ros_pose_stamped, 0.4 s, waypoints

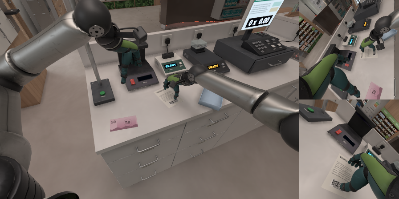R 654 151 964, 6 7 -100, 57 81 9, 70, tips 15 4 125, 21 89 126, 4 89 125, -12 90 122, -27 90 109. L 474 266 1174, 0 0 -100, -100 -3 0, 96, tips 15 12 123, 21 -106 124, 4 -106 125, -13 -107 122, -28 -104 102. Camera 124 34 1453, 63 29 -72, 41 -91 0
right_pose: {position: {x: 0.6541, y: 0.1511, z: 0.9637}, orientation: {x: 0.302, y: 0.952, z: 0.042, w: 0.017}}
right_gripper: {position: 0.0698}
right_thumb: {thumb_x: 0.0152, thumb_y: 0.0044, thumb_z: 0.1248}
right_index: {index_x: 0.0209, index_y: 0.0892, index_z: 0.1257}
right_middle: {middle_x: 0.0040, middle_y: 0.0892, middle_z: 0.1252}
right_ring: {ring_x: -0.0124, ring_y: 0.0897, ring_z: 0.1219}
right_little: {little_x: -0.0270, little_y: 0.0897, little_z: 0.1090}
left_pose: {position: {x: 0.4744, y: 0.2664, z: 1.1736}, orientation: {x: -0.718, y: 0.696, z: 0.001, w: 0.000}}
left_gripper: {position: 0.0960}
left_thumb: {thumb_x: 0.0150, thumb_y: 0.0120, thumb_z: 0.1231}
left_index: {index_x: 0.0211, index_y: -0.1056, index_z: 0.1242}
left_middle: {middle_x: 0.0040, middle_y: -0.1062, middle_z: 0.1253}
left_ring: {ring_x: -0.0126, ring_y: -0.1069, ring_z: 0.1215}
left_little: {little_x: -0.0282, little_y: -0.1043, little_z: 0.1022}

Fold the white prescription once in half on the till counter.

right_pose: {position: {x: 0.6626, y: 0.1615, z: 0.9535}, orientation: {x: 0.295, y: 0.955, z: 0.008, w: 0.002}}
right_thumb: {thumb_x: 0.0153, thumb_y: 0.0045, thumb_z: 0.1248}
right_index: {index_x: 0.0208, index_y: 0.0894, index_z: 0.1257}
right_middle: {middle_x: 0.0041, middle_y: 0.0897, middle_z: 0.1255}
right_ring: {ring_x: -0.0124, ring_y: 0.0900, ring_z: 0.1219}
right_little: {little_x: -0.0272, little_y: 0.0914, little_z: 0.1088}
left_pose: {position: {x: 0.4742, y: 0.2663, z: 1.1736}, orientation: {x: -0.718, y: 0.696, z: 0.000, w: 0.000}}
